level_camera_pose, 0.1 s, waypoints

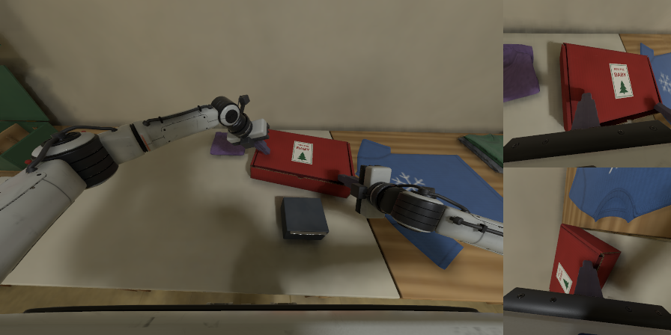R 310 458 339, 1 64 77, 0 77 -64, 0. L 57 451 464, 48 82 29, 87 -44 -22, 0. Base. Head 0 50. Camera 549, 0 76 64, 100 0 0
R578615335501564577500577436000 L514613366548582529587456478000 B500500500 E500500

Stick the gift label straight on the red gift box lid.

R578616335501564576499576436000 L514613366549582529587456479000
